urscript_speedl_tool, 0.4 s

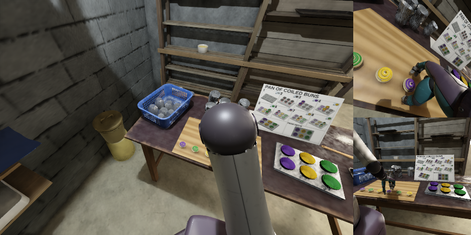R 263 707 395, 0 100 0, 51 1 86, 67, tips 15 5 125, 24 88 125, 6 88 125, -10 40 66, -21 39 59. Camera 743, 0 70 71, 100 0 0

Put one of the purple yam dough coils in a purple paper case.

speedl(in_tool([-0.003, -0.001, 0.003, 0.00, 0.00, 0.00]), a=5)
rq_move(85)
set_thumb([0.000, 0.003, 0.000])
set_index([-0.001, -0.003, 0.000])
set_middle([0.000, 0.000, 0.000])
set_ring([0.000, -0.001, 0.000])
set_little([0.002, 0.001, 0.000])
